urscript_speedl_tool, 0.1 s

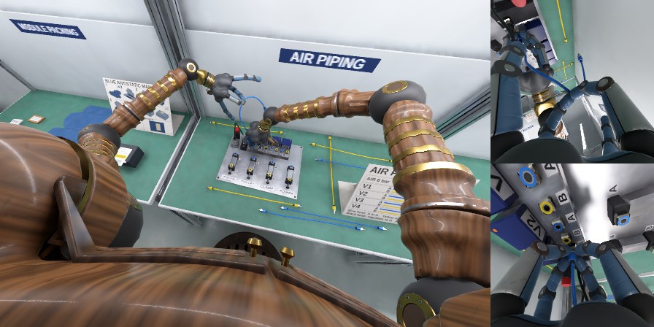R 33 797 613, -31 93 21, -94 -27 -20, 17, tips 0 -18 177, 20 1 178, 1 19 177, -18 -1 177. L -4 563 695, 80 60 9, -23 16 96, 0, tips 0 9 164, 116 0 177, 0 -8 164, -116 0 177. Base. Camera 871, 0 86 50, 100 0 0

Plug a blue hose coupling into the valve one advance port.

speedl(in_tool([-0.002, -0.028, -0.089, 0.00, 0.00, 0.00]), a=5) # right
rq_move(228) # right
set_thumb([0.000, -0.017, 0.007]) # right
set_index([0.000, 0.000, 0.000]) # right
set_middle([0.000, 0.000, 0.000]) # right
set_ring([0.002, 0.010, 0.002]) # right
speedl(in_tool([0.000, 0.000, 0.000, 0.00, 0.00, 0.00]), a=5) # left
rq_move(255) # left
set_thumb([0.000, 0.000, 0.000]) # left
set_index([0.000, 0.000, 0.000]) # left
set_middle([0.000, 0.000, 0.000]) # left
set_ring([0.000, 0.000, 0.000]) # left
set_base([0.000, 0.000, 0.00])
